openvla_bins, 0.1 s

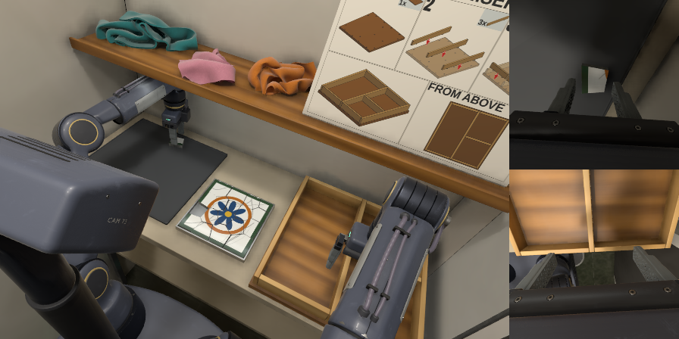R 209 210 600, -12 71 70, 91 36 -22, 110. L -265 -116 1040, -11 71 70, 19 -67 71, 52. Base. Camera 717, 12 -70 -70

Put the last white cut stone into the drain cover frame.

128 128 128 128 128 128 255 128 129 129 128 128 128 120 128 128 128
